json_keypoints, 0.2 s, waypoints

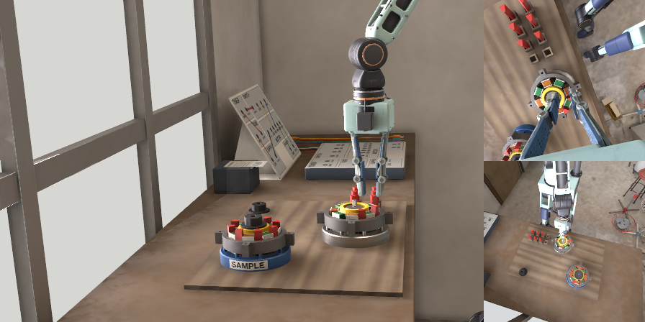R 390 172 124, 0 0 -100, -99 13 0, 25. Base. Camera 272 1652 495, 26 -95 -20, -97 -25 -6
{"arm": {"points": [389.7, 171.6, 243.6, 412.2, 168.8, 123.6, 367.5, 174.6, 123.6]}, "base": [0.0, 0.0, 0.000]}

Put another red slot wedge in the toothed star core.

{"arm": {"points": [402.2, 138.0, 243.5, 424.6, 143.8, 123.5, 380.0, 132.6, 123.4]}, "base": [-0.1, 0.0, 0.000]}
